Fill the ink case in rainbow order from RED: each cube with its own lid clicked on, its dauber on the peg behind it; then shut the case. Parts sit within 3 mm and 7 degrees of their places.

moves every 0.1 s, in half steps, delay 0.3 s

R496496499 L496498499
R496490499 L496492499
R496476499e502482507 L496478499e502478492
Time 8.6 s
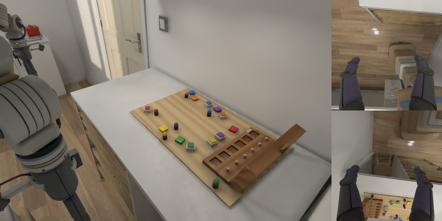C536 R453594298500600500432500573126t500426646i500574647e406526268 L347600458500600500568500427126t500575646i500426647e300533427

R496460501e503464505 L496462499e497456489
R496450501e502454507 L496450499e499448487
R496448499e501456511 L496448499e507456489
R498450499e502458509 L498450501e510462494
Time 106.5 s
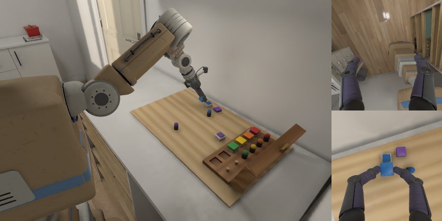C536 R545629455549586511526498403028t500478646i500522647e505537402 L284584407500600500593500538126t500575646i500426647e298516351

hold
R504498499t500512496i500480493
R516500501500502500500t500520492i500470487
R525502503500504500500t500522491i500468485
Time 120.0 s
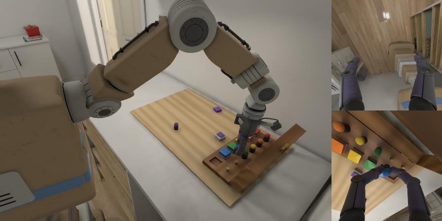C536 R560625362495600502466500406013t500485645i500515646e511524356 L284584407500600500593500538126t500575646i500426647e298516351

R499498499499500499500
hold
hold
hold
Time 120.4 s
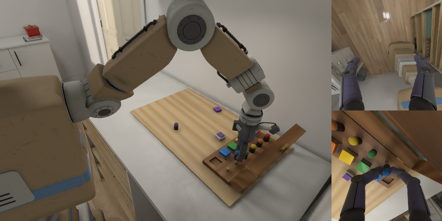C536 R559628360500600500471500404013t500485645i500515646e510523355 L284584407500600500593500538126t500575646i500426647e298516352

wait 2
R501498499
hold
R499498499
hold
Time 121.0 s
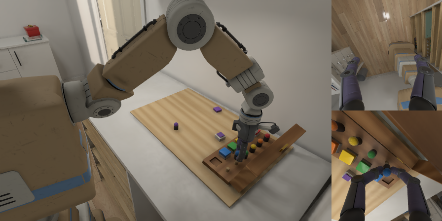C536 R559628360500600500471500404013t500485645i500515646e510522355 L284584407500600500593500538126t500575646i500426647e298516351

hold
R500508497
R501518496503500500500
R501520496
R500516497
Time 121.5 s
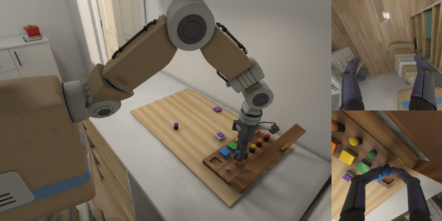C536 R559628360500600500471500404013t500485645i500515646e510523355 L284584407500600500593500538126t500575646i500426647e298516351

R499514499
R499514499
R499510499
R499506499t500511496i500484494
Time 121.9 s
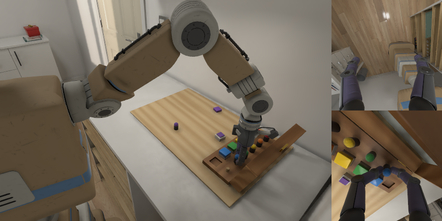C536 R560632360500600501471501404013t500485645i500515646e512525355 L284584407500600500593500538126t500575646i500426647e298516351

Rt500504499i500494498
Rt500499500i500501500
Rt500497500i500503500
Rt500495500i500504500
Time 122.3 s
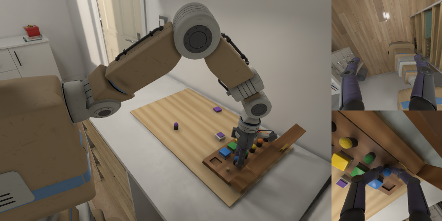C536 R560635360500600501471501404014t500485645i500515646e513527355 L284584407500600500593500538126t500575646i500426647e298516351

R499500496
R499498496
Rt500498500i500502500
R500494497
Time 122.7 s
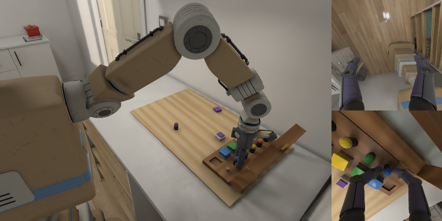C536 R560635360500600501471501404022t500481646i500519646e513527355 L284584407500600500593500538126t500575646i500426647e298516352

R500480497
R499466499500498500500t500499500
R499456501500496503500
R501456510501492507500t500493500i500507500
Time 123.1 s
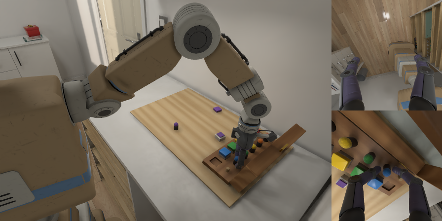C536 R560635360500600501471501404026t500478646i500521646e513527355 L284584407500600500593500538126t500575646i500426647e298516351

R506464534503488506500t500493500
R509474559501486501500
R506486579499482496500i500503500
R505494595499480493500
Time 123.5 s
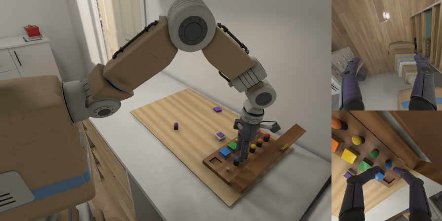C536 R560626362497600501475500403033t500475646i500524646e511523356 L284584407500600500593500538126t500575646i500426647e298516351

R502498609498478487500
R501500619500474483500
R500500620501474482500
R501500622503474480500
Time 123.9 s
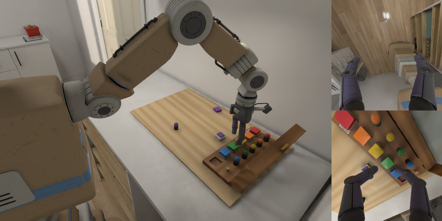C536 R562624381501600500489500401041t500471646i500528646e510523365 L284584407500600500593500538126t500575646i500426647e298516352

R500502620504474482500
R501502619504474482500
R501504619504474482500
R500504617506474483500
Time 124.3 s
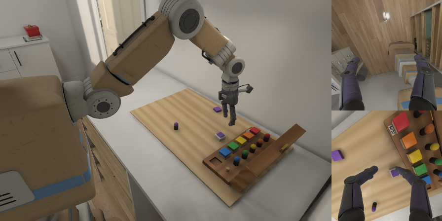C536 R563625408514599501509500400041t500471646i500529646e508524380 L284584407500600500593500537126t500575646i500426647e298516351

R501504605507476484500
R502506589506478486500
R500512562506482489500
R502518535506486491500
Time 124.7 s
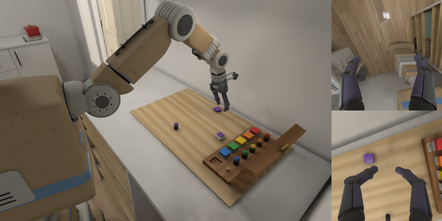C536 R563627434526596507527500404041t500471646i500529646e505529394 L284584407500600500593500538126t500575646i500426647e298516351

R502510513504492496500
hold
R497496497
hold
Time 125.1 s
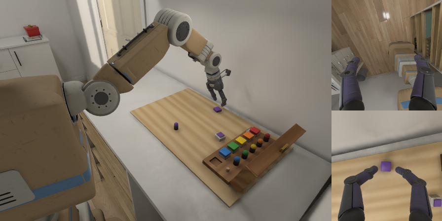C536 R564630447532594513539500408041t500471646i500529646e504535401 L284584407500600500593500537126t500575646i500426647e298516351

hold
hold
hold
hold
R499496496
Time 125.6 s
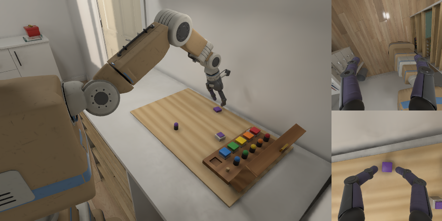C536 R564630447532594514539500408041t500471646i500529646e504535401 L284584407500600500593500538126t500575646i500426647e298516351

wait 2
R500514497
R501532496
R501536496
R499530496t500504500i500495500
R499522496500500500500
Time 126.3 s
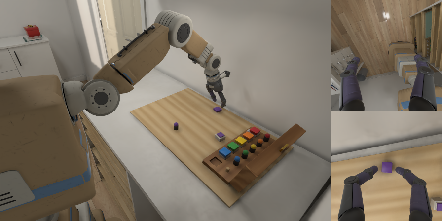C536 R564633447532594514539500408041t500471646i500529646e505536402 L284584407500600500593500538126t500575646i500426647e298516351

R499514496t500504500
R499506496t500504500i500496500
Rt500504500i500496500
Rt500504500i500496500
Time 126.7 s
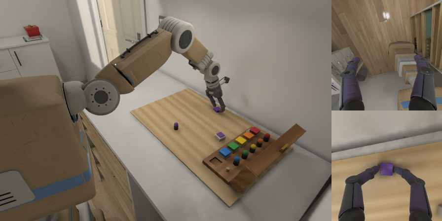C536 R564639447532594513539500408035t500474646i500525646e507541403 L284584407500600500593500538126t500575646i500426647e298516351

R499494499t500502499i500496499
R497478497500506500500t500507498i500487496
R497460492500514500500t500513495i500478492
R491444477500526500500t500511496i500484494
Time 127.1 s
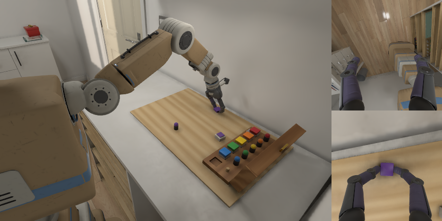C536 R564640446532594513539500408030t500477646i500523647e507542403 L284584407500600500593500538126t500575646i500426647e298516351

R486440463500538497500t500507498i500491497
R483452452499550499500i500490497
R480470444499556501500t500509497i500487496
R480486435499560501500t500511497i500484495
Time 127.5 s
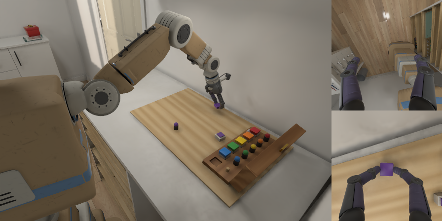C536 R563632444533594509526500403027t500478645i500521646e505537402 L284584407500600500593500538126t500575646i500426647e298516351

R480494429499566501500t500512496i500482494
R477494427499568501500t500514495i500480492
R475494422497570500500t500515494i500478491
R477494424497570500500
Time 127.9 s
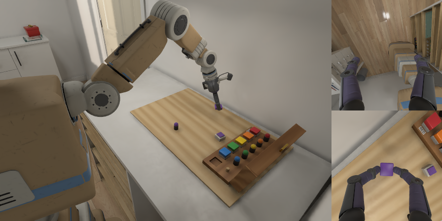C536 R560627433534594496490500401027t500478646i500521646e502530399 L284584407500600500593500538126t500575646i500426647e298516351

R478496425499568501500
R481500434499562501500
R484502442499554501500
R491508458499542501500t500512496i500481493
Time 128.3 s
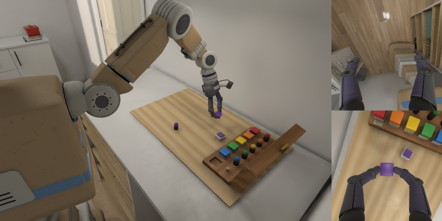C536 R554626415526594478437499422026t500479645i500521646e503528395 L284584407500600500593500538126t500575646i500426647e298516351

R498512473499528501500t500507498i500488496
R500508486499516501500t500505498i500491497
Rt500506498
hold
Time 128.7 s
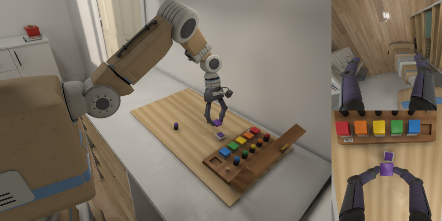C536 R551628404516594470413498450026t500478645i500521646e507529391 L284584407500600500593500538126t500575646i500426647e298516351

hold
R507502482t500512496i500483494
R514508469t500520492i500473488
R514510466t500522491i500470486
